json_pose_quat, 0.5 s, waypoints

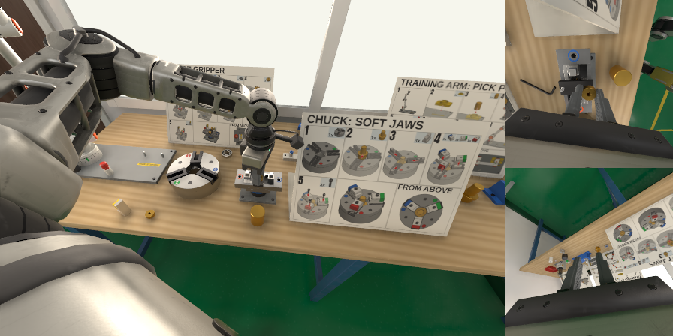R 280 -411 331, 57 0 -82, 0 100 0, 26. L 425 191 104, 0 0 -100, -99 -13 0, 24. Base. Head 29 46. Camera 111 39 497, 61 34 -72, 48 -88 0
{"right": {"position": [0.280, -0.411, 0.331], "rotation": [0.297, 0.002, 0.955, 0.001], "gripper": 0.026}, "left": {"position": [0.425, 0.191, 0.104], "rotation": [0.002, -0.751, 0.660, 0.001], "gripper": 0.024}, "base": [0.000, 0.000, 0.000], "head": [0.501, 0.798]}

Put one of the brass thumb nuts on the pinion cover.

{"left": {"position": [0.424, 0.191, 0.096], "gripper": 0.000}}
